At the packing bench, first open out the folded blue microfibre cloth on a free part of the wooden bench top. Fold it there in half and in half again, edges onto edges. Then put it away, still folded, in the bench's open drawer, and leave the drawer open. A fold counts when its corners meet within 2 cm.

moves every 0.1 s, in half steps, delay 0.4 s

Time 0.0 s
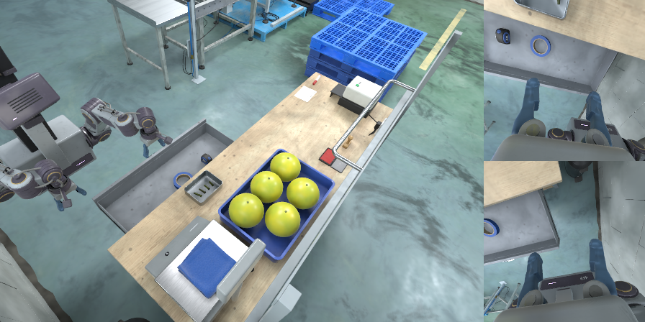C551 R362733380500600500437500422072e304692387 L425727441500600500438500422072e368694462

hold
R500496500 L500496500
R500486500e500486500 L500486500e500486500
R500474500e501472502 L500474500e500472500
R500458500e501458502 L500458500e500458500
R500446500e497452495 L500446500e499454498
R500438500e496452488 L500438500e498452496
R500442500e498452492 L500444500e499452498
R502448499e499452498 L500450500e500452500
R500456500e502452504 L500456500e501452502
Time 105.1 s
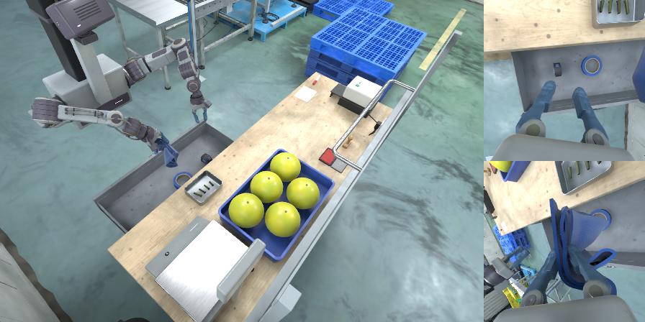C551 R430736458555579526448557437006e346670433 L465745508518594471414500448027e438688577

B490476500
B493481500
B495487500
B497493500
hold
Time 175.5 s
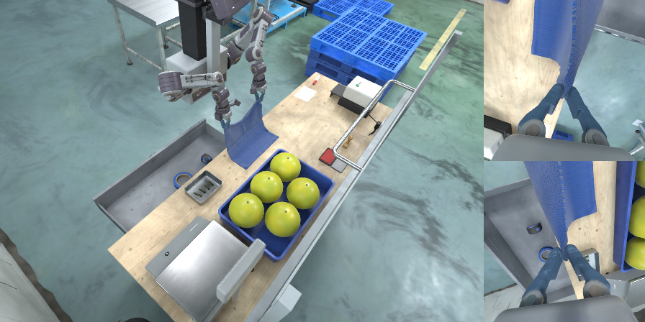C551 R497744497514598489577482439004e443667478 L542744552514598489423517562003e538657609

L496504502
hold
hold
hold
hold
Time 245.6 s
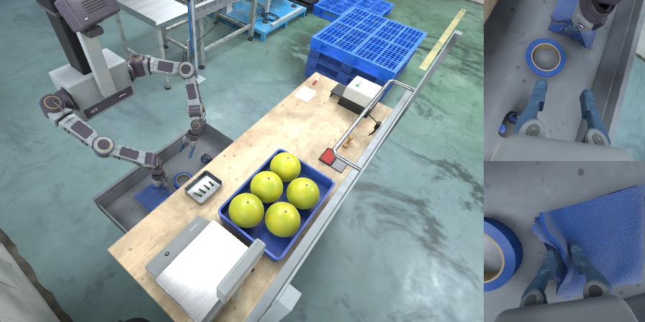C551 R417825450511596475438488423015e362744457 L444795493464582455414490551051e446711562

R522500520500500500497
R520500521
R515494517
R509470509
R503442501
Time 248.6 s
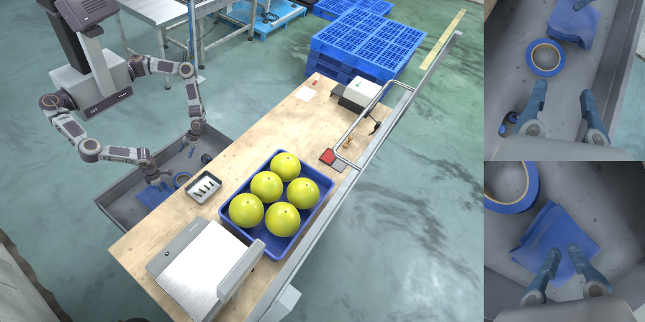C551 R418811445519597485539479411009e358731441 L444795493464582455414490551051e446711562

R525538501
R523544501
R523544501
R523532506500500496500
R524512508
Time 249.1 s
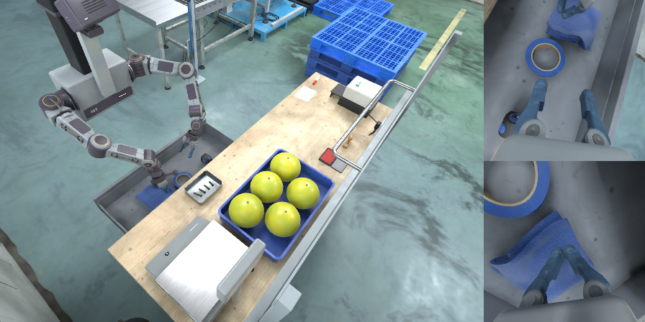C551 R424818445521596483556474421000e363734449 L444795493464582455414490551051e446711562

R525502505e504510534
R521502502500502500500e499508523
R519506506e493510517
R511514503501502506500e488524508
R510510502e483530498
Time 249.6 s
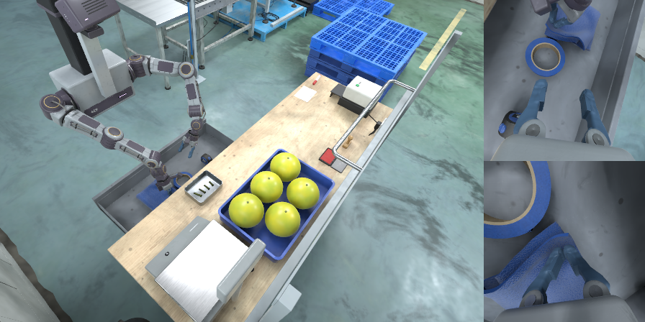C551 R428825446523596483556473422000e369741468 L444796493464582455414490551051e446711562

R509506509499500503500e479534495
R505498513e479538507
R498492496502502499500e495512512
R493484490e523462506
R489480497501500502500e537432492
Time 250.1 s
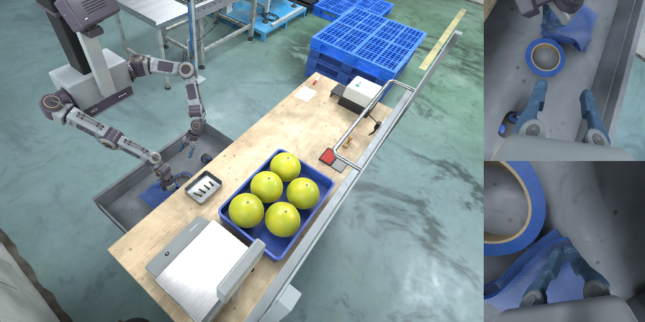C551 R434826446522596482555472421000e367744471 L444795493464582455414490551051e446711562

R489476513e532424475
R474482520501498506500e519428450
R458490519503498505500
R446494526506498508500
R441498530507498510500
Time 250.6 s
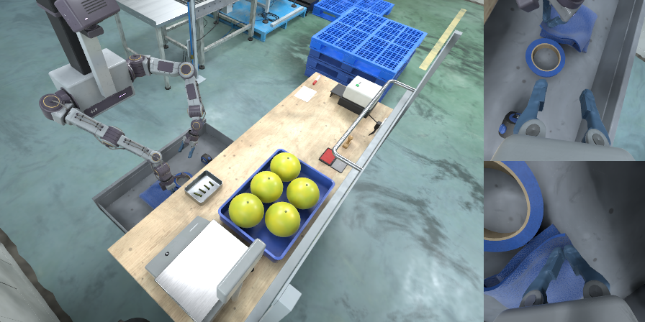C551 R433823446522596483555473421000e368742471 L444795493464582455414490551051e446711562

R447512532508500512500
R457524529507500510500
R462522531509500509500
R461512534509500509500
R456504536507500510500
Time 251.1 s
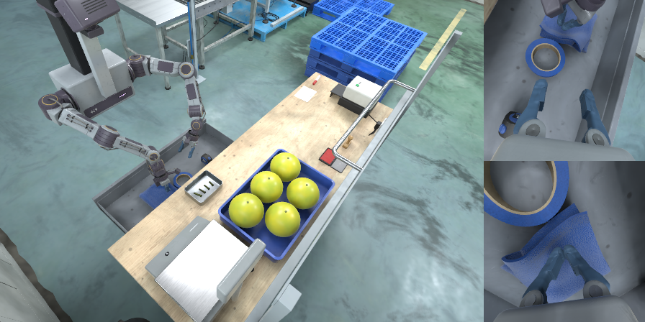C551 R423822451517597486557478421000e370728458 L444795493464582455414490551051e446711562

R453502540507500510500
R452502543506500508500
R456502541506500508500
R464500534505500506500
R471498526
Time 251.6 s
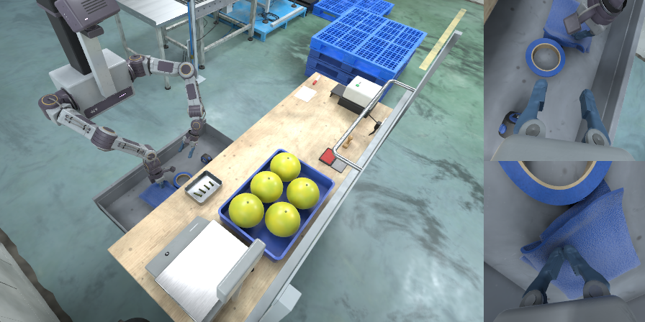C551 R413825459510599492559487420000e369727455 L444795493464582455414490551051e446711562

R481474515502500504500
R487448505501502502510
R493434495501504502508
R494438485503510501512
R497444477508520503500
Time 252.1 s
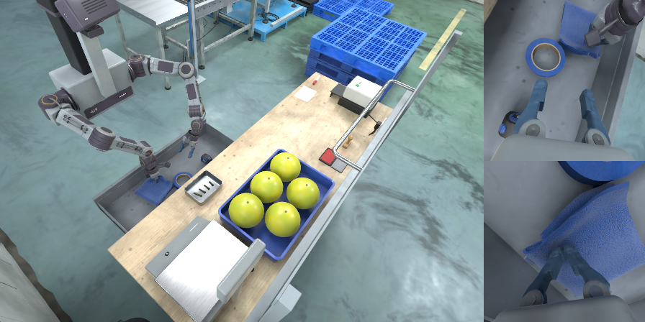C551 R405825467506600495559492420000e368725452 L444795493464582455414490551051e446711562

R496446466511530503512
R498450452513544504500
R499454442516554505511
R500462430521568505500
R501466423522578504508e450504447
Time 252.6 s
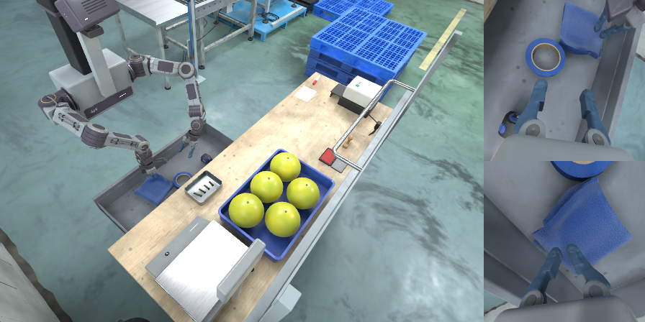C551 R403811464505600498552495415009e366714446 L444795493464582455414490551051e446711562

R502476411525588505500
R502482407528590506500
R502490429521566505500
hold
hold
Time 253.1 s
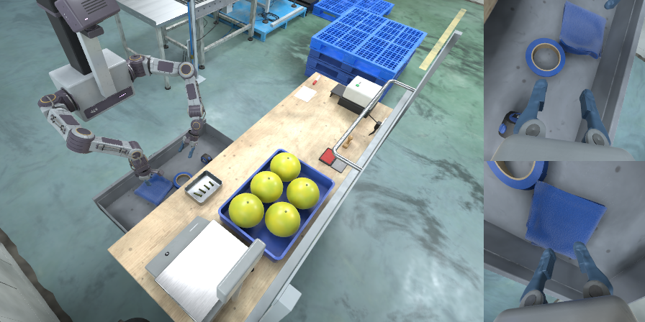C551 R403802450504599510504510401030e357710436 L444795493464582455414490551051e446711562

hold
hold
R514530522488504504509 L492504493503500496500
R526558543480510508519 L485508488503502494497
R532576558473512509500 L479512486506502490500
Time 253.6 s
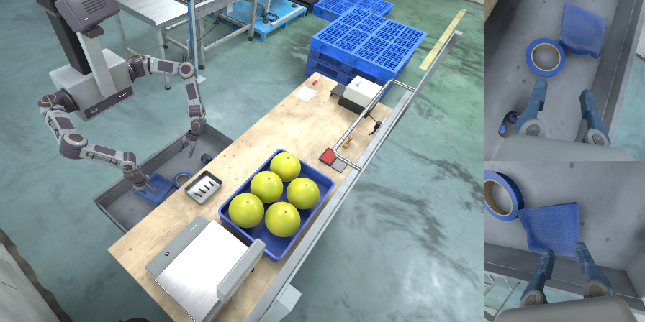C551 R403800439506598520468521407030e351713431 L444795493464582455414490551051e446711562

R530572554475510508528 L479512486506502490500
R523566540480508506500 L477512482506502490500e498504479
R515562528486506503500 L477510482506502490500
R507558519 L477510482506502490500
R504554512 L477510482506502490500
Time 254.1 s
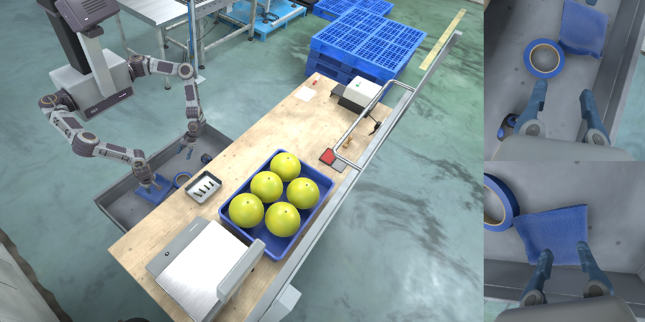C551 R407810446502600508463508408039e359718437 L441797491467585458415492551049e446711560

R501544506 L477512482506502490500
R501534502 L478512484506502490497
R501520488500494500500 L478512484506502490500
R501510475500488500500 L478510484506502490496
R500504462498482501500 L479510481506502490500
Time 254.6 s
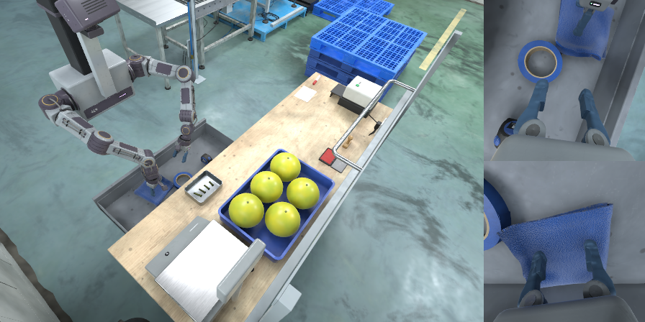C551 R410823451500600500459500409058e366729450 L436800487473589463415496552048e445711554

R498502456498474501500 L479510481504502491500
R493502461500466500500 L477512482504502491500
R492502471499458498500 L477512482505502488500
R490502476499448498500 L477510482506502490500
R490502480500440500500 L477510482506502490497
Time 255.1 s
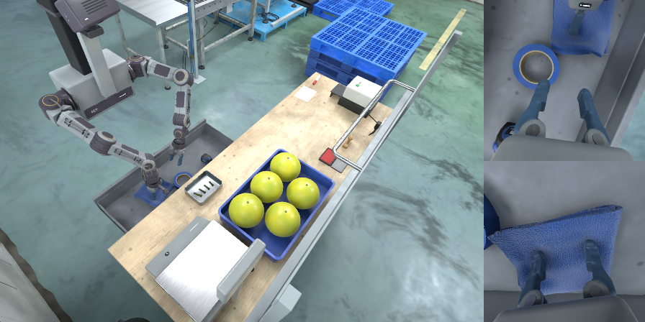C551 R410826447500600500467500406058e366732453 L431802483480592467416500554044e442711547

R492502484500436500500 L478510484506502490500
R492502488500434500500 L477512482506502490500
R493502490498434501500 L477510482506502490500
R493502495498434501500 L477510482506502490500
R494502497500432500500e499496498 L478510484506502490497
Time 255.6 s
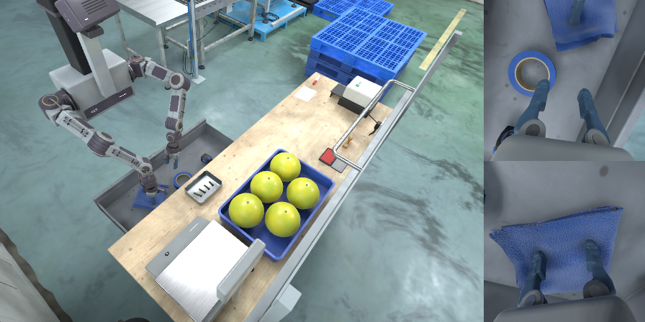C551 R409826441500600500499500400058e365731450 L427804479486595471417504555044e439711539

R494502497500430500500 L478512484506502490500e476512467
R494504497500434500500 L477512482506502490500
R495504498500438500500 L478512484505502488500
R496502500500452500500 L478512484506502490500
R496496500500464500500 L478510484506502490500
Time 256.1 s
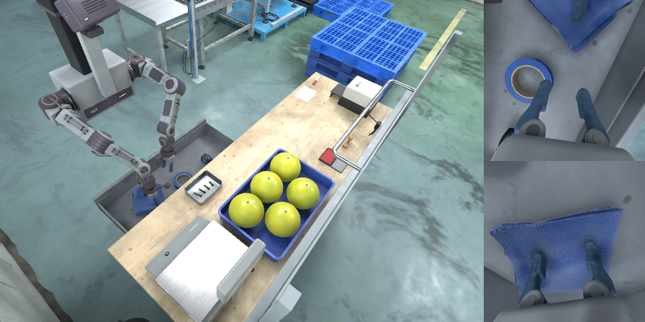C551 R407826439500600500549500413058e366728450 L422807475493597476418508557039e434712531

R497470499500480500500 L478510484506502490497
R497442499500492500490 L477510482505502488500
R485438492499500498490 L479510481505502488500
R468454485496502497484 L479510481506502490497
R433472471494504492500 L478512484506502490500
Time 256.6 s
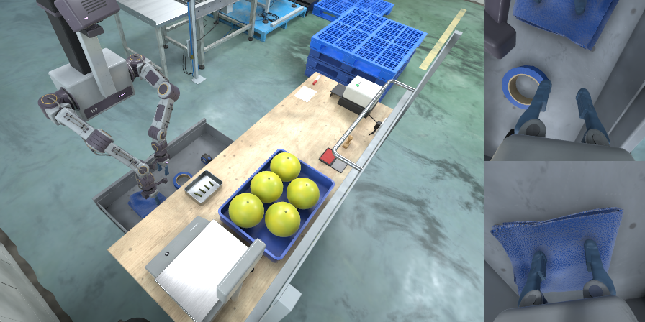C551 R406826438500600500582500443058e366726450 L416810471501598481420512559039e427715524

R405480459492508488486 L476510483506502490500
R372486444489510483500e414446416 L477510482506502490500
R360490442486512482500e402456420 L477510482506502490500
R397494461491510487500 L486506489
R449498484
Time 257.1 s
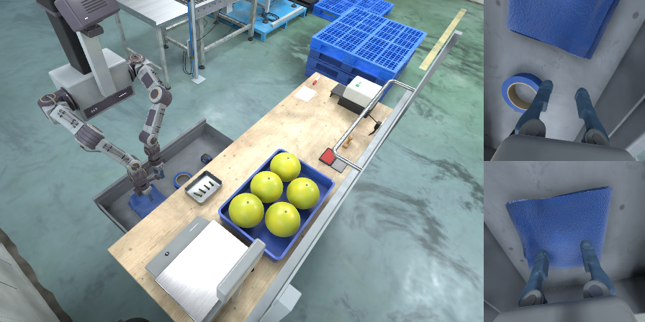C551 R399815435504600497582495443047e363712442 L412812467508599486422515561035e419717517

hold
R502500499500500500500 L503500501
hold
R500500500
hold
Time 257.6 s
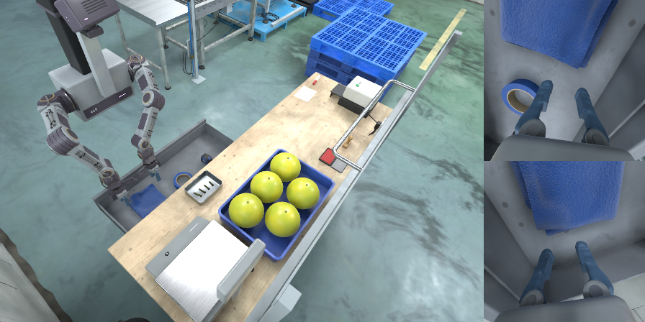C551 R377814426514598489577482438034e347703428 L408814465513598489423517562035e411720512

hold
R500502500
hold
hold
hold
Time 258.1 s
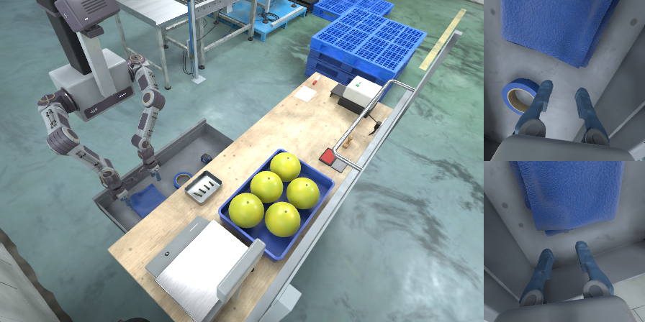C551 R377814426514598489577483438034e347703428 L408814465513598489423517562035e411720512

R499506507501502502510 L495508503501502502509
R497514515504504503520 L488514504504504503519
R496518522504504503500 L483518506504504503500
R495518521504504503500 L483518506504504503500
R497512515 L488512504
R499506507501502502500 L496506502501502502500
hold
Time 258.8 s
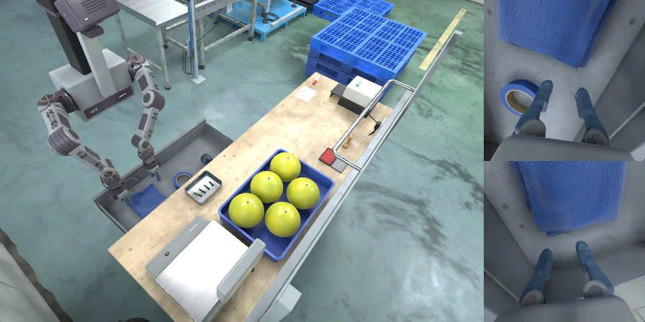C551 R377815427513599490576484437038e347704428 L407815465513599490424516563036e411720512

hold
L500500500
hold
hold
hold
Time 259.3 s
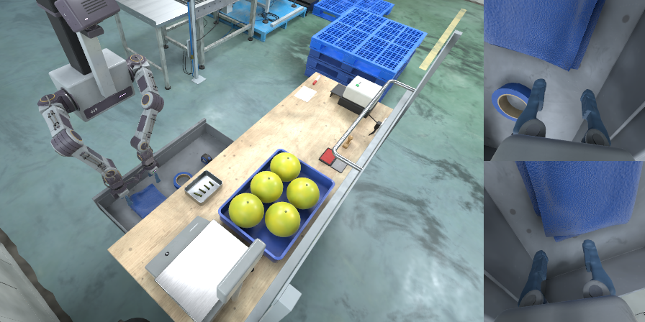C551 R376817430511599491575486435054e349706429 L405817466511599491425514565054e409722512

hold
R499500498
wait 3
R504500507504500503496 L499500480494490510486
R506500515505500506492 L499500462488480520473
R509502518505500506500 L499500454483476524500
R510504520505500506492 L496498457484476522462
R509504518505500506500 L493500465485480519500
R507504514505500506496 L492500471489484517465
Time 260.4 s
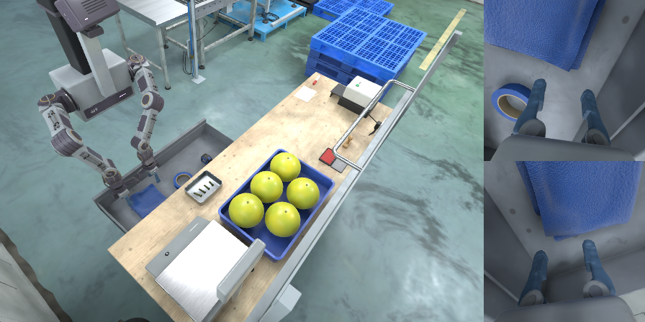C551 R376817430510599491575487435054e349706429 L405817465509599490424513563054e410723512

R507504510 L494500480490488512500
R505506509 L495502487495492507500
R504506507501500502500 L492512493
R503506505 L489524501499498503500
R502508504 L488530508
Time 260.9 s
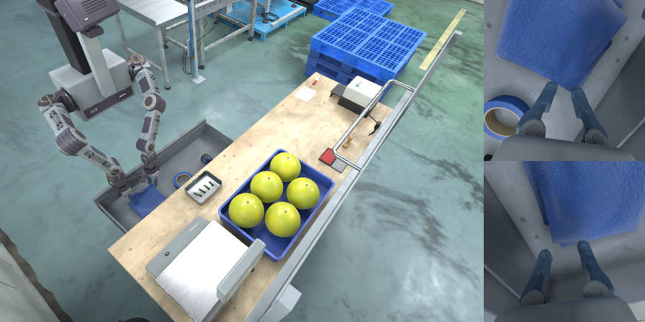C551 R378818434505600496575493435038e352707431 L404817456496598480413506548018e411726513

R502508504 L491532514
R502510504 L495530512
R501510502 L497526506
R501510502 L498518501
R500512500 L498514501
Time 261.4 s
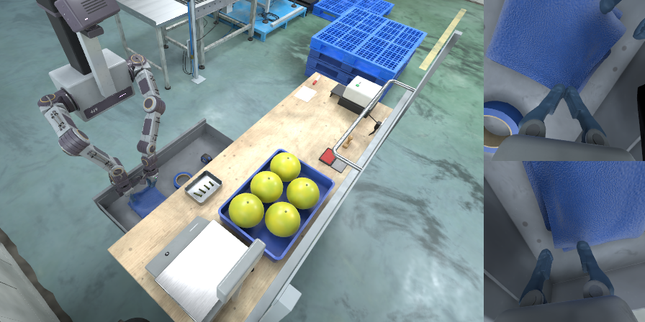C551 R379819435504600497575495435038e353709432 L402821455493597477411504545000e410730514

R500516500 L500508500
R500520500
R500522500
R500520500500500500490
R502512499
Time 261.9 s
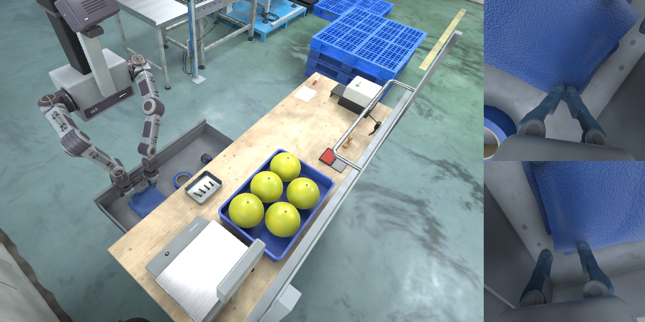C551 R379822436504600497576495435038e354711433 L401826456493597477411504544000e408734514

R502506499500500500481
R504502498
R504500498500500500490
R506500495500500500490
R508500494500500500490
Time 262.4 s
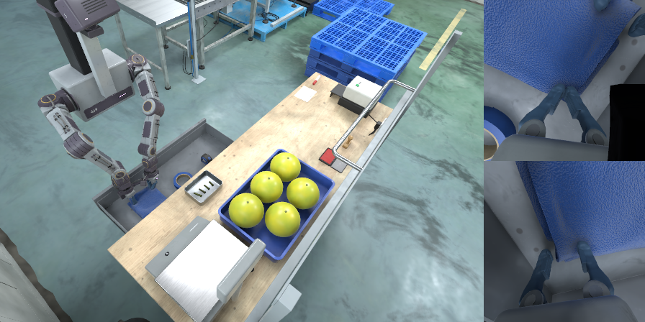C551 R379826436504600497575495435038e355715434 L401827456493597477411504545000e408734514

R510500493500500500490
R510500493500500500490
R508500494500500500491
R503502496500500500494
R502502499500500500494
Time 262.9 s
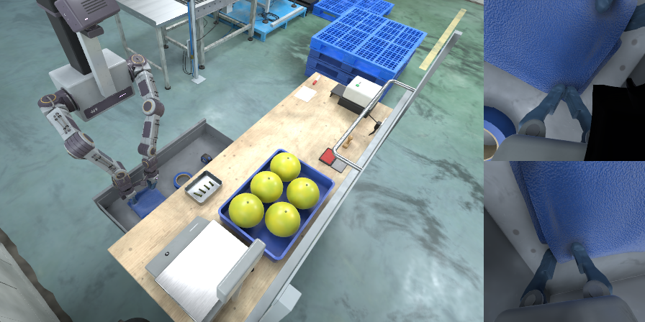C551 R381826435504600497575495435022e355715434 L401827456493597477411504545000e408734514

R500502500500500500494
hold
R498500501
hold
hold
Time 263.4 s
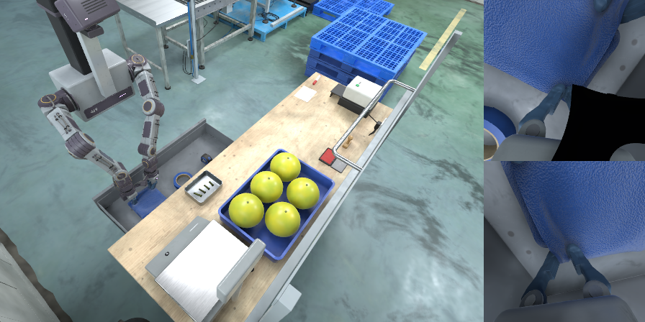C551 R382826434504600497576495435008e355716434 L401827456493597477411504545000e408734514

R500500500500500500490
hold
hold
hold
hold
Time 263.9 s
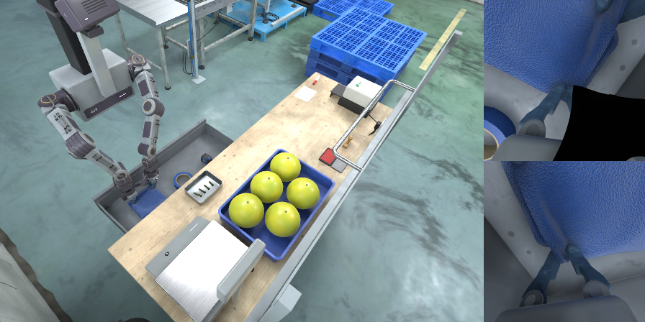C551 R382826434504600497575495435006e355716434 L401827456493597477411504545000e408734514

R496492497
R495486494 L500504500
R491486487
R488494481
R487500480
R488502481
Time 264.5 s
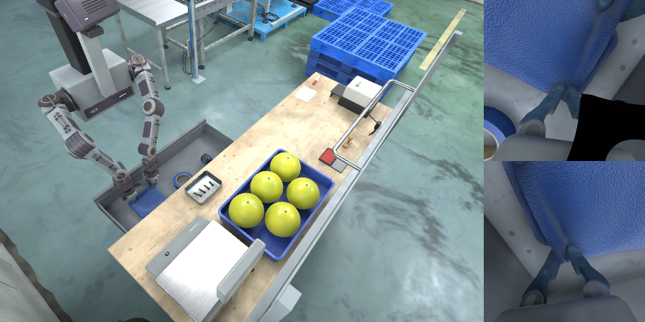C551 R382825433504600497576495435005e355715434 L401827456493597477411504545000e408734514

R492506488
R495508496
R499508498
R500504500e495510496
Re495506496
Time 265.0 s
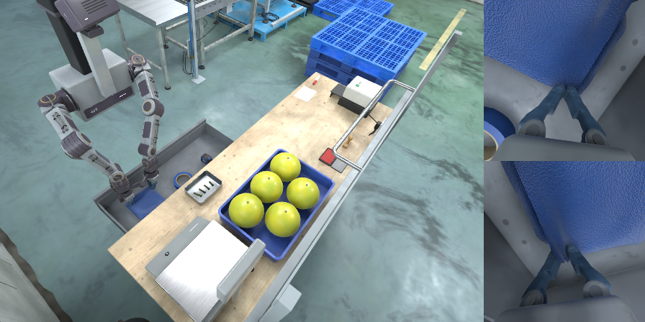C551 R380824430504600497575495435005e353713432 L401827456493597477411504545000e407734514

hold
hold
hold
Le499514507
L499498498e498526514
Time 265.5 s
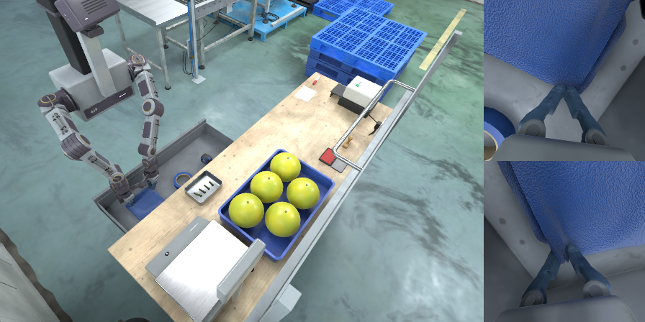C551 R379825429504600497575495435005e353715432 L401827456493597477411504545000e407734514

Le498532517
L500500500499500498500e498532514
Le497530515
Le496528513
L502502499e494526514
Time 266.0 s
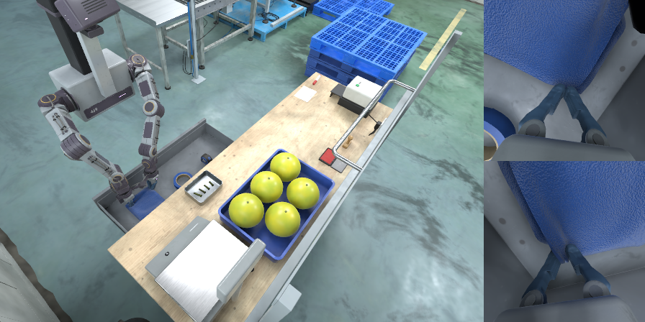C551 R379825429504600497575495435005e353715432 L401827456493597477411504545000e408736515

L502500499e497528515
Le498530517
L502500499e497530520
Le496532522
L502500499e494534523
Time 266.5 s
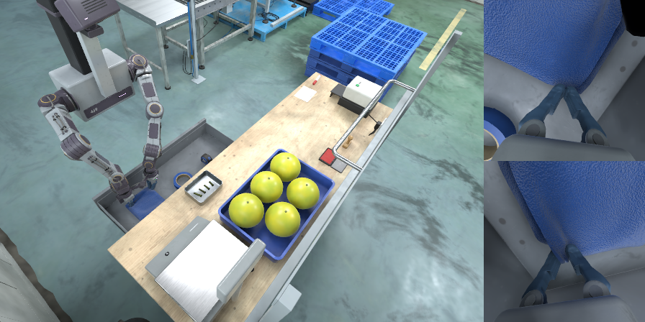C551 R379825429504600497576495435005e353715432 L401827456493597477411505545000e407743518

L503486501e502522521
L504470498
L494472483
L480488465
L476504467
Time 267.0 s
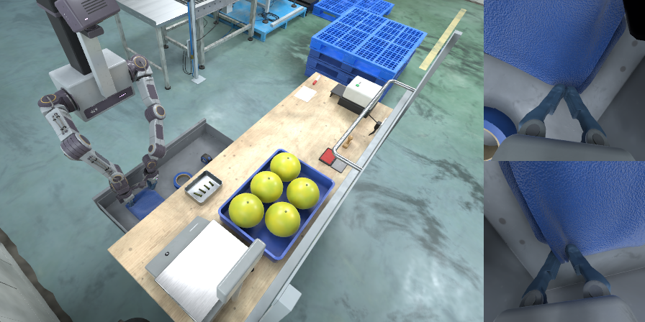C551 R379825429504600497575495435005e353715432 L401827456493597477411504545000e406750522

L486512482
L497518495
L501524497e479498490
L499520498e484500495
R500500500500500500512
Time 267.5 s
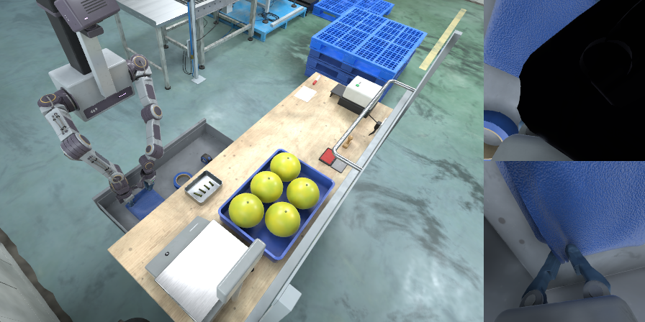C551 R379825429504600497575495435005e353715432 L398824452493597477411504545000e402747519

hold
R498500501
hold
R498500501500500500517
R498500501
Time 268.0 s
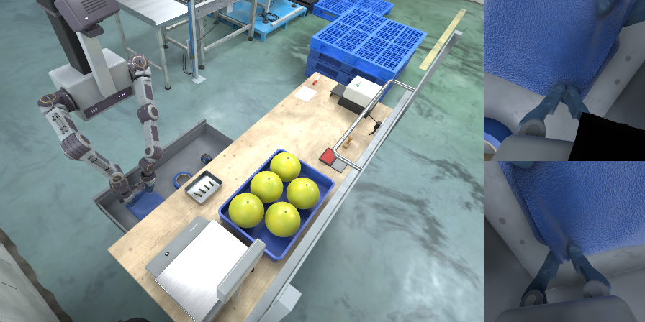C551 R379825429504600497575495435011e353715432 L398827451493597477411504545000e399746517

R496500502
R492498506
R485500510
R477500516
R472500519
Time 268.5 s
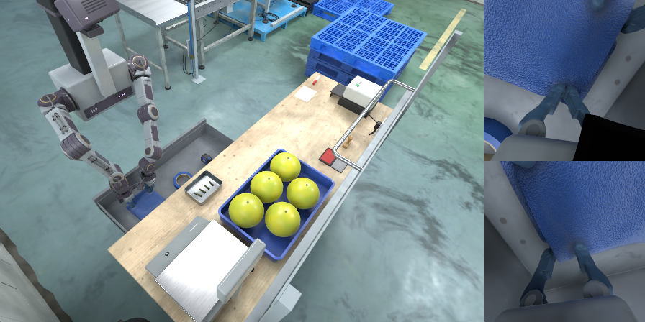C551 R379825430504600497576495435033e353715432 L398827451493597477411504545000e399746517

R471500517
R475500513
R483482502
R493458490500500500520
R506452472495500494500
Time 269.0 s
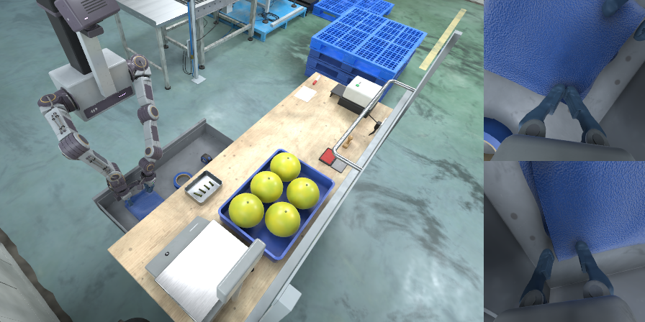C551 R375825433504600496576495435034e352714431 L398827451493597477411504545000e399746517

R518464461489500488500
R518482466491500487500
hold
hold
hold
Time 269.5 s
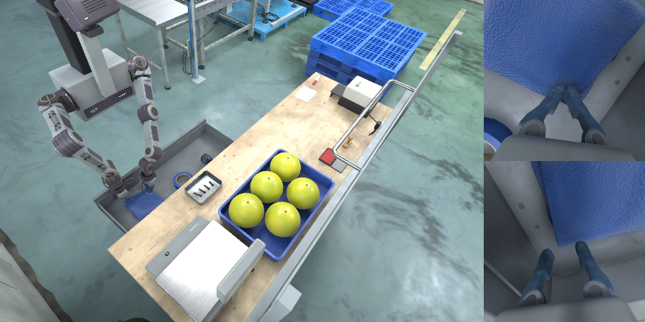C551 R373819431506600495575492435035e349708429 L398827451493597477411504545000e399746517

hold
hold
L500488500
L498472501
L501464502
L502466504500500500518
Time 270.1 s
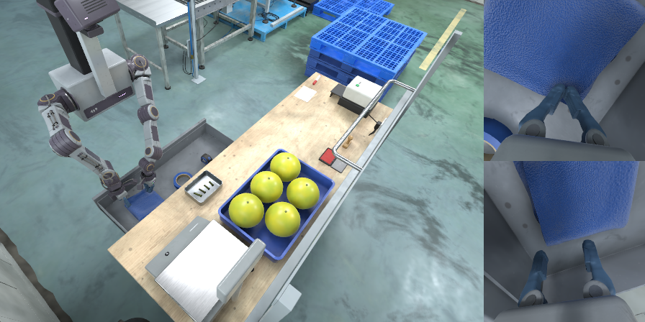C551 R375817427511599491575486435054e347706428 L398827451493597477411504545000e399746517

L507470510498502501500
L513474520499504503536
L521478536497508504500
L531480551496512505540
L541486567494516505537
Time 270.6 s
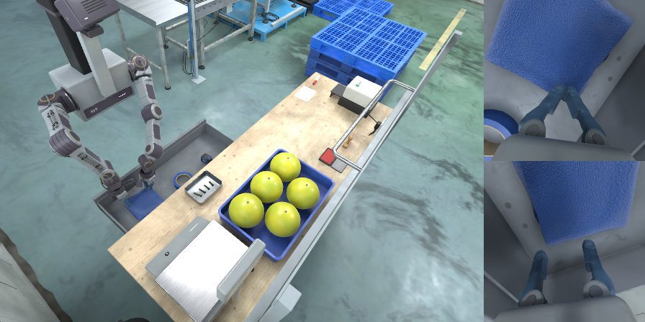C551 R375817427511599491575486435054e347706428 L398822451493597477411505545000e403747519

L544490572493518508500e569514572
L530494554e551504550
hold
hold
hold
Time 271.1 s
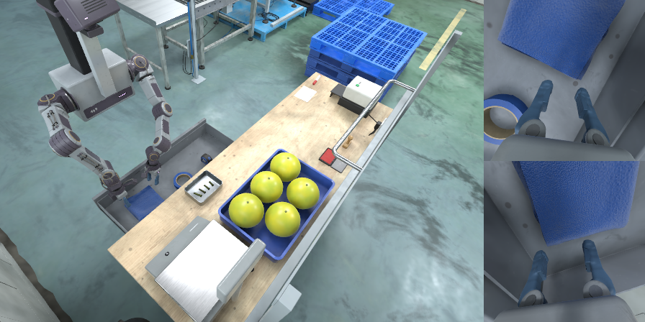C551 R375817427511599492575486435054e347706428 L405816462489596474415504552040e413752530

hold
hold
hold
R531492520505516504490 L512500510494502505500
R562486542509530509481 L524500519487506509504
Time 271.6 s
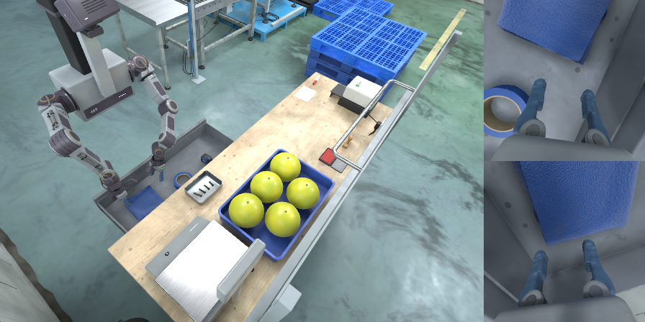C551 R375817427511599491575486435054e347706428 L408816467485595473417503555055e420753536

R581486557510536511500e551512539 L535500529483506511500
R578490559510534511477e547518539 L536498531481506512506e535502559
R566494554508526507500e542522537 L531498529482506514500
R561498552505518506500 L530498527482506514500
R557504554 L522500520
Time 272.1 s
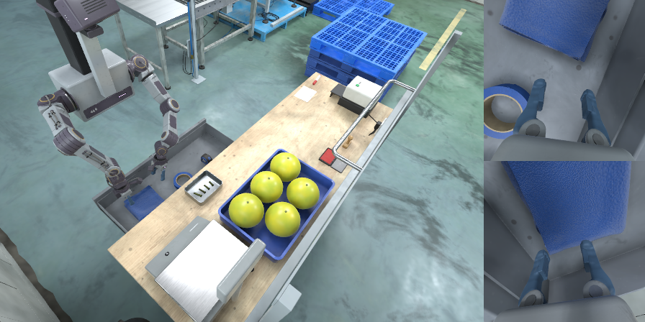C551 R382816432507600494567491427045e351706430 L410815469482593469418503557055e421754540

R552512552 L509500509493502504500
R541520544
R532526535
R518528527
R506528515
